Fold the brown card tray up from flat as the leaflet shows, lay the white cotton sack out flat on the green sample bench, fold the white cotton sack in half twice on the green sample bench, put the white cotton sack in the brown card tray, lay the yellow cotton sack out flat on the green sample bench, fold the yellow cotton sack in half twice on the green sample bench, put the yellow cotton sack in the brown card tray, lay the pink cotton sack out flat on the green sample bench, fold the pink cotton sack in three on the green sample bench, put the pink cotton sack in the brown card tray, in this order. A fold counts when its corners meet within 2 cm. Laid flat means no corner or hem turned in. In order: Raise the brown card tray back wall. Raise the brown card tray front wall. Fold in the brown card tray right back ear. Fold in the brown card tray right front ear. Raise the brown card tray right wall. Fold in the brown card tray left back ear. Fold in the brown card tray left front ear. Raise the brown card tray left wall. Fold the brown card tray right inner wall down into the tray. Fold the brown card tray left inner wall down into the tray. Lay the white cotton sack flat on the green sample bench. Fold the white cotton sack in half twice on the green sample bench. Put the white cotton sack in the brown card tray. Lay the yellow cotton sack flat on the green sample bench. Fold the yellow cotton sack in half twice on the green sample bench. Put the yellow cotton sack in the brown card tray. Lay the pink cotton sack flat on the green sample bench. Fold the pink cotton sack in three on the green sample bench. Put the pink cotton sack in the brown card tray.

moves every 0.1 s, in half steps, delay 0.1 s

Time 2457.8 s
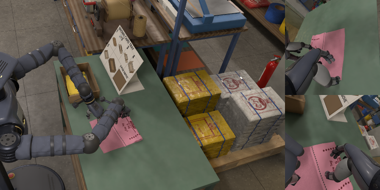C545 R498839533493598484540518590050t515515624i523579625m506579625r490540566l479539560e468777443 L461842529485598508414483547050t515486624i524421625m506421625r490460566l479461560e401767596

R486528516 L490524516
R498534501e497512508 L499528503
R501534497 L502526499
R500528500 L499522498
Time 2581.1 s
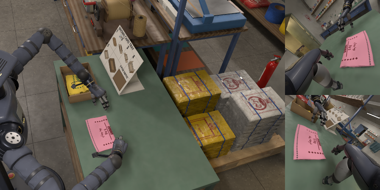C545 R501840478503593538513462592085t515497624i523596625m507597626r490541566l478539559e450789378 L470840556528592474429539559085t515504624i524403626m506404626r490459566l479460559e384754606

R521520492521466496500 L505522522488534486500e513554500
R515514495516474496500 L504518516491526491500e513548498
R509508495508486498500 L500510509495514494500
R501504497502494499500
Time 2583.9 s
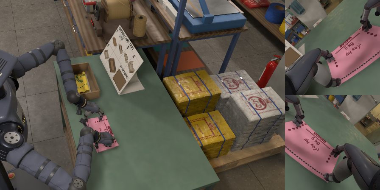C545 R481848490498600504585500552062t515508625i523586626m507585625r490540566l479539559e459791394 L461848535502600496404501473062t515492625i524415626m506414625r490460566l479461559e403765595

hold
L500500500
hold
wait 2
R500504500 L500502500
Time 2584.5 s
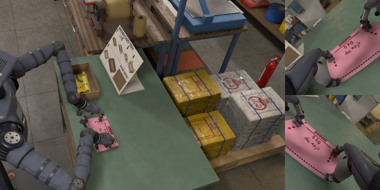C545 R481850490498600504585500552062t515508625i523586626m507585625r490540566l479539559e459792395 L461850535502600496404501473062t515492625i524415626m506414625r490460566l479461559e403766595

R500508500 L500504500
R500510500 L500504500
R500512500 L500504500
R497512499m500501501 L500506500
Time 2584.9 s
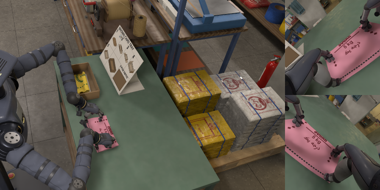C545 R481850491499600504585499552062t515508624i523586626m507585625r490540566l479539559e459793395 L461850535502600496404501473062t515492625i524415626m506415625r490460566l479461559e403767595

R497512499 L500508500
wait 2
R500512500t500505500i500496500m500496501 Lt500496500i500504500m500505500
R503512501m500495501 L504508500
R505512502i500496500 L508508503t500496500i500504500
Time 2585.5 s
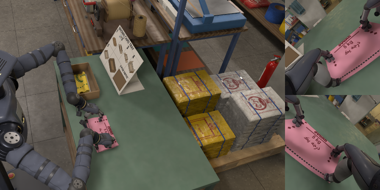C545 R481850491499600504585499552062t515508624i523585626m506585625r490540566l479539559e459793395 L461850535503600496404502473062t515492625i524415626m506414625r490460566l479461559e403767595

R507512501t500505500i500496500m500495500 L509508504t500496500i500505500m500505501
R508512503i500495500m500495500 L509508504t500496500i500505500m500504501
R508512503t500504500i500495500m500495501 L509508504t500495500i500505500m500504501
R508512503t500505500i500495500m500496501 L507510505i500506500m500505500
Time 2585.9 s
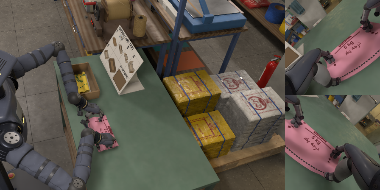C545 R482850491499600504585499552052t515512624i523579626m507579625r490540566l479539559e459793396 L463850535503600496404502473052t515489624i524422626m506422625r490460566l479461559e403767595

R508512503i500494500m500496501 L507510505t500495500i500506500m500505500
R508512503t500505500i500494500m499496501 L507510505t500495500i500506500m500504501
R510512502t500505500i500494500m500496501 L509510504t500495500i500506500m500504501
R510512502t500505500i500494500m500496501 L510510506t500495500i500506500m500504501
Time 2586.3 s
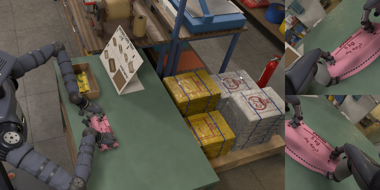C545 R484850492499600504585499552042t515515624i523572626m507572625r490540566l479539559e459793396 L464850536503600496404502473042t515485624i524429626m506429625r490460566l479461559e403767595

R510512502t500505500i500494500m500496501 L508510507500500500500t500495500i500506500m500504501
R510514502t500505500i500494500m500496501 L507508505t500494500i500506500m500504501
R508514503500500500500t500505500i500494500m500496501 L507510505t500494500i500507500m500504501
R507514501t500506500i500494500m500496501 L510510506t500494500i500507500m500505501
